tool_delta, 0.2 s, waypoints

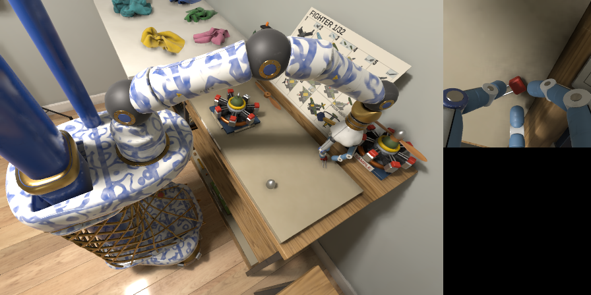R 427 553 420, 0 100 0, 94 0 35, 30, tips 0 -23 147, 20 11 146, -20 11 147. Base. Camera 1451, 8 80 60, 99 -10 0

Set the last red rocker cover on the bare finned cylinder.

R501499520500500500497t500503500i498499500m502499500 B501500500
